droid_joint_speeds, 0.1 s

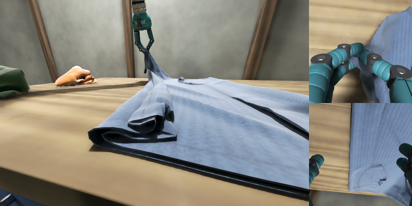R joints 136 62 -59 118 107 -102 -23, 430 -81 1011, 25 6 -97, -38 92 -5, 109, tips 0 -64 146, 12 63 147, -12 62 147. L joints 129 74 -76 74 -94 84 -48, 697 333 981, 43 7 -90, 21 -98 3, 0, tips 0 6 146, 12 -4 146, -12 -6 147. Torso joints 316. Base. Head 25 18. Camera 172 39 881, 86 40 -31, 42 -91 0

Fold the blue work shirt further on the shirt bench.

[0.00, 0.00, 0.00, 0.00, 0.00, 0.00, 0.00, 0.14, 0.000, 0.000, 0.000, 0.000, 0.000, 0.000, 0.000, 0.000, 0.000, -0.18, 0.07, -0.02, -0.05, 0.06, -0.03, -0.17, 1.00, 0.000, 0.000, 0.000, 0.000, 0.000, 0.000, 0.000, 0.000, 0.000, 0.000, 0.000, 0.000, 0.00, 0.00, 0.00]
